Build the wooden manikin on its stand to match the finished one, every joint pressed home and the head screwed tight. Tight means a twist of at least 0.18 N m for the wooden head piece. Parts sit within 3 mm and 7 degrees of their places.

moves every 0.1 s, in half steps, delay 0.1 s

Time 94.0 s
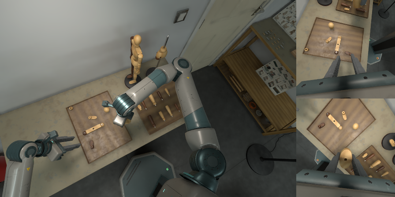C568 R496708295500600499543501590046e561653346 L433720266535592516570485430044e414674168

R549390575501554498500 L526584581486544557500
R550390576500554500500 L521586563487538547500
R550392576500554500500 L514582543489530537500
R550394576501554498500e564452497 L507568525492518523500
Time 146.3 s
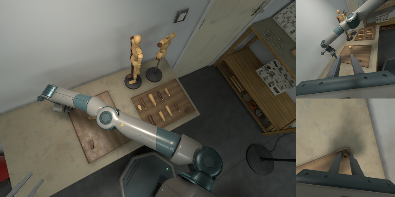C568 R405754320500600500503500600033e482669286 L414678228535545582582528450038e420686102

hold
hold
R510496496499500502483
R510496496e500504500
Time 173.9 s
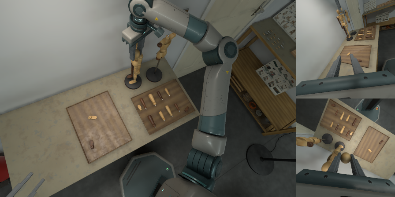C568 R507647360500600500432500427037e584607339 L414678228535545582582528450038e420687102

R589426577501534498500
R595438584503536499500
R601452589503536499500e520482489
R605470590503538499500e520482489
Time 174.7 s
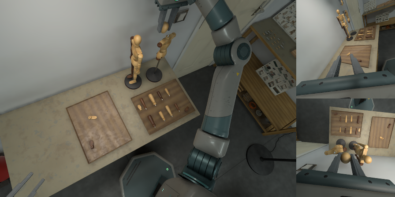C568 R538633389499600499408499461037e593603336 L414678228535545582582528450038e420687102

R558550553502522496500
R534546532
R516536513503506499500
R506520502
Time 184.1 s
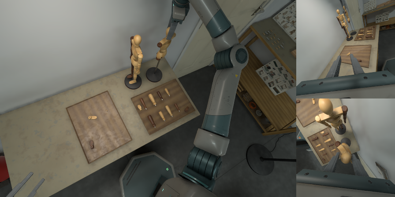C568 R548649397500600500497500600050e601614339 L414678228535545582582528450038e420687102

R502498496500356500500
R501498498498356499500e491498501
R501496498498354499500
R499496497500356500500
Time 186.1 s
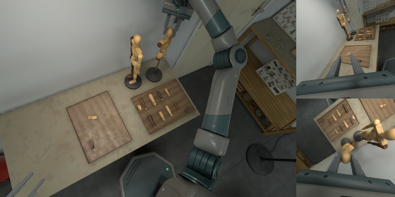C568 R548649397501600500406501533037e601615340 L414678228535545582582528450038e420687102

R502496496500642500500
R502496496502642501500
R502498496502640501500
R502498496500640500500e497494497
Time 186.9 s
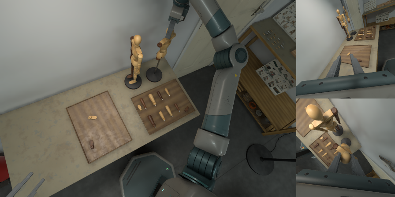C568 R548649397501600499540501592037e600614339 L414678228535545582582528450038e420687102

R500496496503640499500e496492498
R500496496503640499500
R500496496503642499500
R502496496501642498500
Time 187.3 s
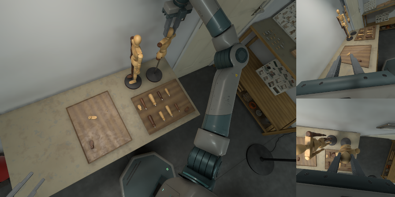C568 R548649397500600499594500534037e601613339 L414678229535545582582528450038e420687102

R502496496501640498500e494494498
R501496494501640498500
R501496494501640498500e498490495
R501496494500642500500
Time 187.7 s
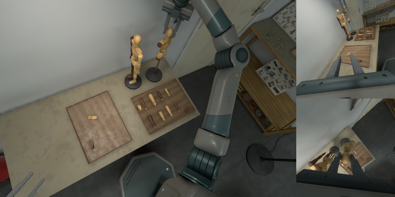C568 R547649397500600500589500454037e601613339 L414678228535545582582528450038e420687102

R500496496500642500500
R500496496500642500500
R500496496500640500500e494490498
R500496496500640500500
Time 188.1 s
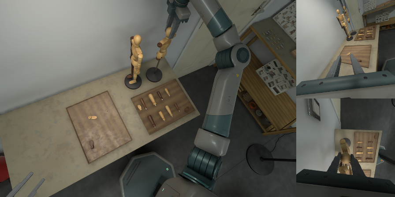C568 R548649397500600500526500404037e601612338 L414678228535545582582528450038e420687102

R500496496500632500500
R500496496500596500500
hold
hold
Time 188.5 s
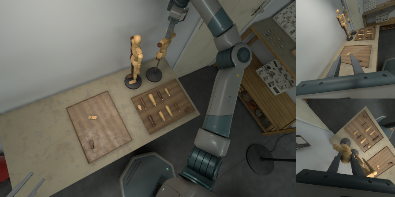C568 R548649397500600500460500408037e602612338 L414678228535545582582528450038e420687102

hold
hold
hold
R500496496500454500515
R499496497500408500512
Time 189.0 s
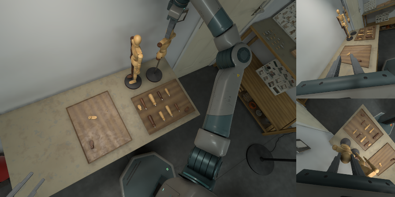C568 R548649397500600500456500410037e602612338 L414678228535545582582528450038e420687102

R502498496500372500500
R502500496500360500500
R502500496500356500500
R502498496500356500500
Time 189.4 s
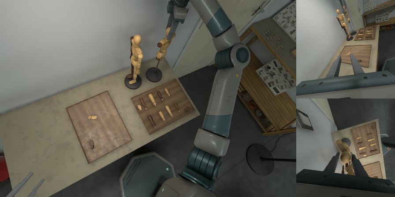C568 R547649397500600500516500401049e601613339 L414678228535545582582528450038e420687102

R502498496502356501500
R502498496502356501500
R502498496500356500500
R502498496500356500500e493498501
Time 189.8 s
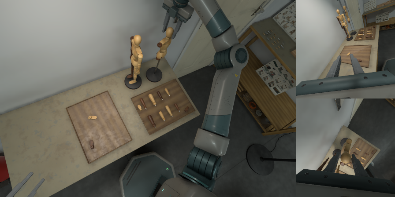C568 R547649397500600500584500446049e601615339 L414678228535545582582528450038e420687102

R502498496500356500500
R502496496500358500500e497492497
R502498496500360500500
R502498496500360500500
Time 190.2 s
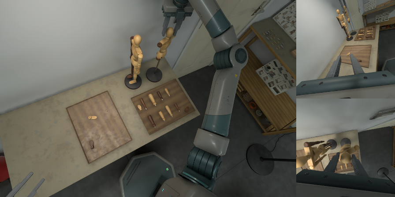C568 R547649397500600500596500527049e601615339 L414678228535545582582528450038e420687102

R502498496499358502500
R502498496499356502500e496498500
R502496496500356500500
R502496496500356500500
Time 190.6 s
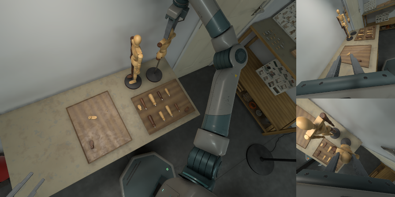C568 R548649397500600499546500589049e601615339 L414678228535545582582528450038e420687102

R502496496500356500500
R502498496500356500500
R501498498500356500500e493498501
R501498498500356500500
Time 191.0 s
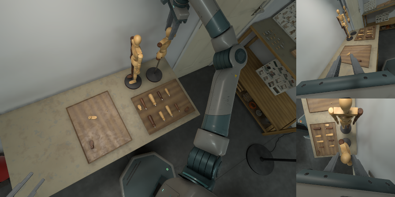C568 R548649397500600500464500593049e601616340 L414678228535545582582528450038e420687102

R500496496500356500500
R500496496500354500500
R500496496500354500500
R502496496500356500500e493498501
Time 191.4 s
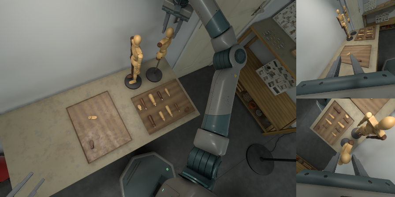C568 R548649397500600500407500536049e601616340 L414678228535545582582528450038e420687102

R502498496500356500500
R502496496500386500500
R502496496500430500500
hold
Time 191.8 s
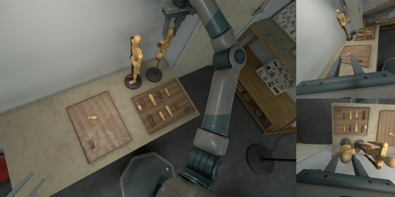C568 R548649397500600500410500457049e601616340 L414678228535545582582528450038e419687102

hold
hold
hold
R499498497500546500484
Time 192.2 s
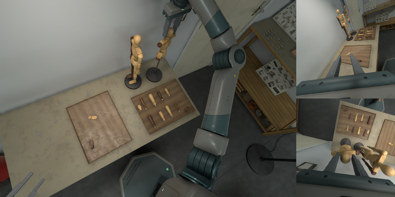C568 R548649397500600500416500445049e601616340 L414678228535545582582528450038e419687102

R499498497500590500500e494492499
R501498498500626500500
R502498496500636500500
R502498496501640498500
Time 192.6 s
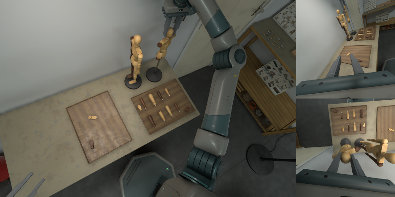C568 R548649397500600500402500483038e601616340 L414678228535545582582528450038e420687102

R502498496501640498500e497494497
R502498496500640500500
R502498496500640500500
R502498496500642500500
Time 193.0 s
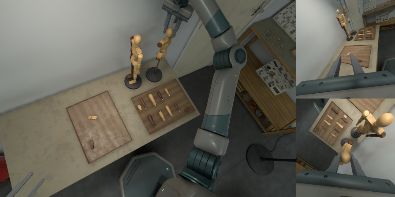C568 R548649397500600500420500560038e601615340 L414678228535545582582528450038e420687102

R500498496500642500500
R500498496500642500500e494490499
R500498496500640500500
R500498496500640500500
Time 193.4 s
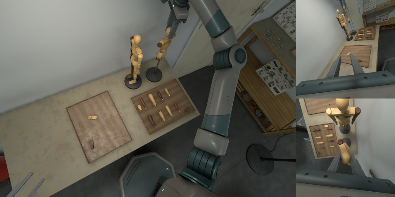C568 R548649397500600500489500599038e601615340 L414678228535545582582528450038e420687102

R502498496500640500500
R502498496500640500500
R502498496500642500500e496492498
R502498496500642500500
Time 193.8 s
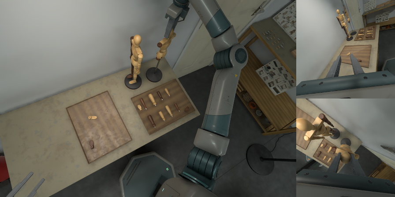C568 R548649397500600500565500576038e601615339 L414678228535545582582528450038e420687102

R502498496500642500500
R502498496501640498500
R500498496501640498500
R500496496501640498500e494490498
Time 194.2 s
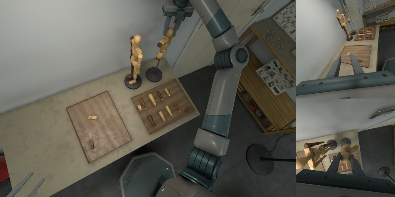C568 R547649397500600500600500504038e601614339 L414678228535545582582528450038e420687102

R500496496500640500500
R500496496500640500500
R500498496500642500500
R501498494500642500500e494490498
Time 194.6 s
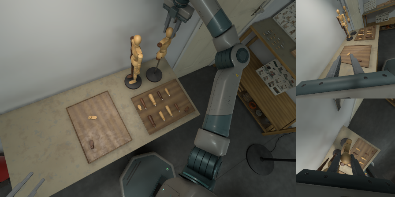C568 R547649397500600500571500430038e602613339 L414678229535545582582528450038e420686102

R501498494500642500500
R500498496500640500500
R500498496500632500500
R500498496500594500500
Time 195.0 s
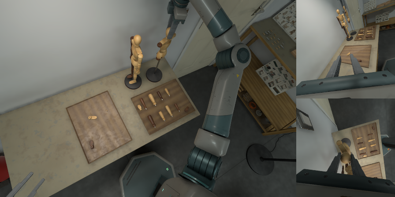C568 R548649397500600500497500400038e602612338 L414678228535545582582528450038e420687102

R498498495500552500500
hold
hold
hold
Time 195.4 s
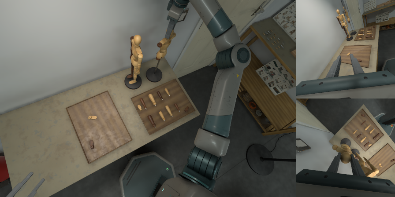C568 R548649397500600500456500410038e602612338 L414678228535545582582528450038e419687103

hold
R500498496500452500515
R500498496500406500512
R502498496500370500500
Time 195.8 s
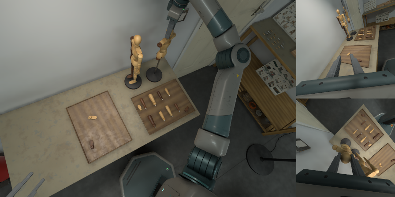C568 R548649397500600500461500408046e601612338 L414678228535545582582528450038e419687103

R503498497500358500500
R503498497500356500500
R503498497500356500500
R501498498500358500500
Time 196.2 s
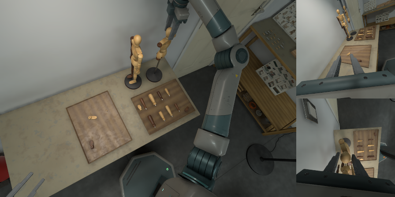C568 R547649397500600500537500407050e601614339 L414678228535545582582528450038e420687102

R499498497500360500500e493496501
R500498496500360500500
R500496496500358500500
R502496496500356500500e496498498
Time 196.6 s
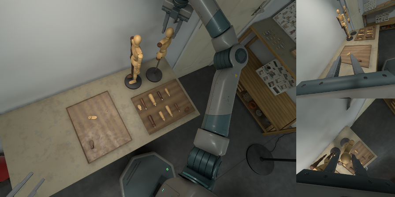C568 R547650397500600500593500464050e601615339 L414678228535545582582528450038e420687102

R502496496500356500500
R502498496500356500500
R502498496499356502500
R502498496499356502500
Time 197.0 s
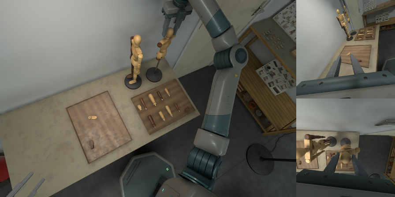C568 R547649397500600500589500546050e601615339 L414678228535545582582528450038e420687102

R502496496500356500500e493498501
R502496496500356500500
R502496496500354500500
R501496498500354500500
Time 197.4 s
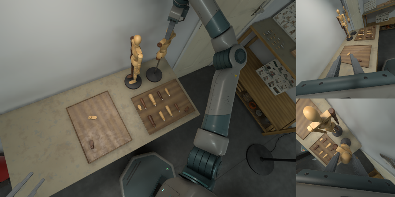C568 R548649397500600500525500597050e601615340 L414678228535545582582528450038e420687102

R501498498500356500500e493498501
R500498496500356500500
R502498496500356500500
R502496494500356500500
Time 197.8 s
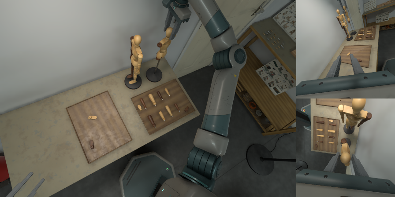C568 R548649397501600500445500583050e601616340 L414678228535545582582528450038e420687102

R502498496500356500500e492498503
R502498496500356500500
R501498498500354500500
R502496496500356500500
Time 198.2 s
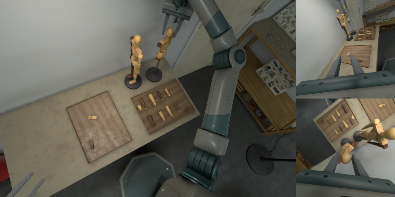C568 R548649397500600500401500514050e601616340 L414678228535545582582528450038e420687102

R502496496500384500500
R502498496500430500500
hold
hold
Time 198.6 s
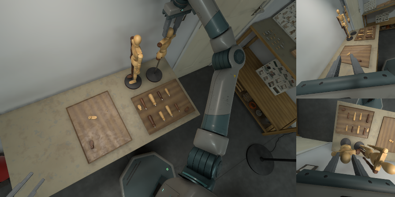C568 R548649397500600500415500448050e601617340 L414678228535545582582528450038e420687102

hold
hold
R502496496500546500484e494490499
R502496496500592500500
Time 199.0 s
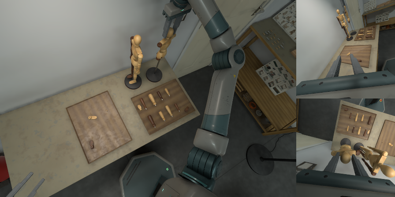C568 R548649397500600500417500444050e601618340 L414678228535545582582528450038e420687102

R500496496500626500500
R500496496500636500500
R500496496500640500500e494492499
R500496496500640500500
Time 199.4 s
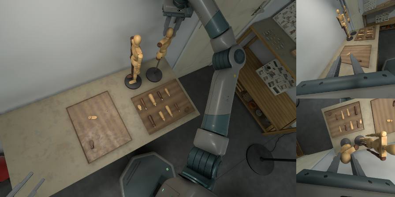C568 R548650397500600500400500502038e601617340 L414678229535545582582528450038e420687102

R502496496500642500500
R502496496501640498500
R502496496501642498500e492492499
R500496496500640500500
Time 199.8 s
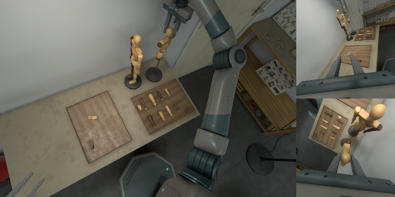C568 R548650397500600500433500574038e601617340 L414678228535545582582528450038e420687102

R500496496500642500500
R500494496500640500500
R500494496500640500500e494490498
R500494496500640500500
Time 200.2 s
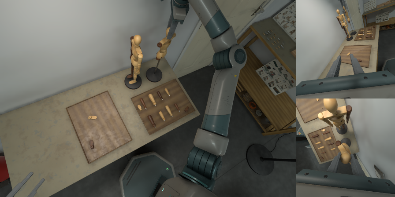C568 R548650397500600500509500600038e601616340 L414678229535545582582528450038e419687102

R500494496500642500500
R500494496500642500500
R500494496500642500500
R502494496500642500500e496492498
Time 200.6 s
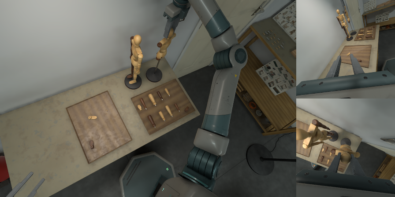C568 R548650397500600499579500561038e601615339 L414678229535545582582528450038e420687102

R502494496500640500500
R500494496501640498500
R500494496501640498500
R500494496501642498500e493488497
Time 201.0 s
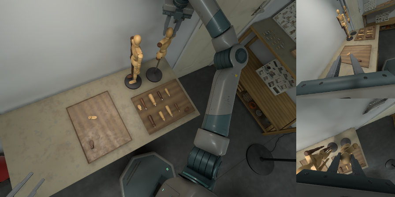C568 R547650397500600499599500484038e601615339 L414678228535545582582528450038e420687102

R501494494501642498500
R501494494500642500500
R501494494500640500500
R500494496500640500500
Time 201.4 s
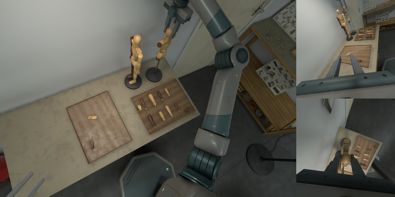C568 R547650397500600500555500417038e602614339 L414678229535545582582528450038e420687102

R500494496500640500500e492490499
R500494496500634500500
R500494496500596500500
R500494496500552500500
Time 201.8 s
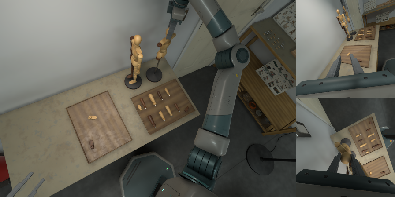C568 R548650397500600500478500402038e602613339 L414678228535545582582528450038e420687102

hold
hold
hold
hold
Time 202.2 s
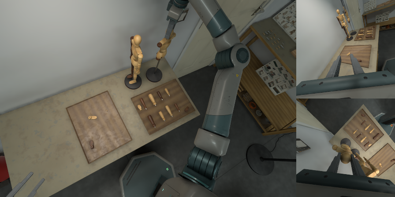C568 R548650397500600500457500410038e602613339 L414678229535545582582528450038e420687102

R500496496500454500514
R500496496500406500512
R501496494500370500500e495500502
R502500494500358500500
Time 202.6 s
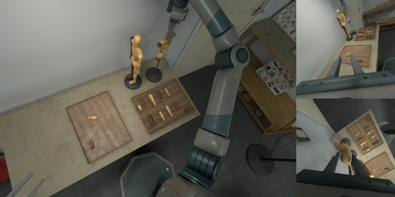C568 R547649397500600500487500401050e601613339 L414678228535545582582528450038e420687102

R503500497500356500500
R503498497500356500500
R503498499500354500500e493500501
R501498498500354500500
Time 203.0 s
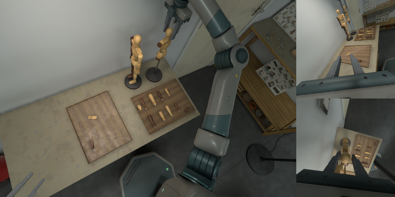C568 R547650397500600500565500424050e601614339 L414678228535545582582528450038e420687102

R501496498500354500500
R502496496500354500500
R502498496500354500500e495500502
R502498496500354500500
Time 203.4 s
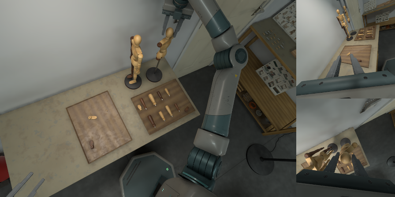C568 R547650397500600500600500499050e601615339 L414678228535545582582528450038e420687102

R502498496500356500500
R502496496499356502500
R502496496500354500500e496500500
R500496496500354500500
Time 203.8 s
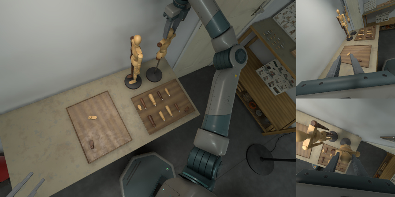C568 R548650397500600500568500574050e601616340 L414678228535545582582528450038e420687102

R500498496500354500500
R500498496500354500500
R502498496500354500500e492498503
R501496498500362500500
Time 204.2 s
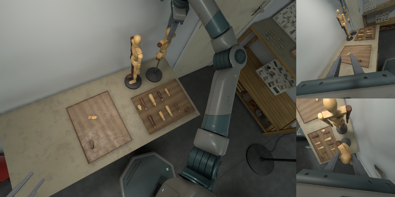C568 R548650397500600500489500599050e601616340 L414678228535545582582528450038e420687102

R501496498500402500500
R500496496
R500498496500480500500
hold
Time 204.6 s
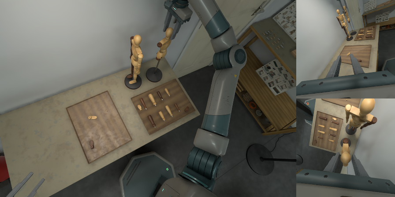C568 R548650397500600500440500580050e601616340 L414678228535545582582528450038e420687102

hold
hold
R502496496500544500484
R502496496500588500500
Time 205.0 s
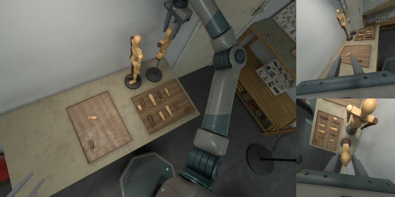C568 R548650397500600500440500580050e601616340 L414678228535545582582528450038e420687102

R502496496500618500500e494492499
R502496496500628500500
R502496496500632500500
R502496494500632500495
